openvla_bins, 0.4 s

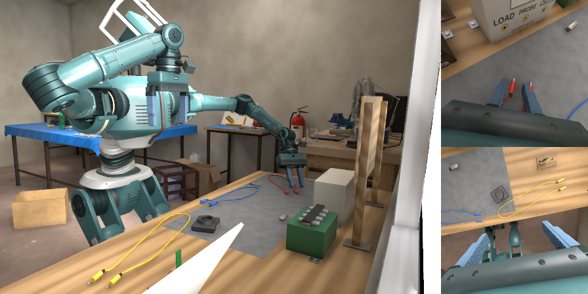R -135 -72 818, -2 99 17, -52 14 -84, 110. L 291 142 1189, 10 90 -41, -98 2 -21, 32. Base. Camera 375, 2 -99 -17

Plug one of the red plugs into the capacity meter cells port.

128 128 128 128 128 128 255 128 135 130 128 130 128 73 128 128 128
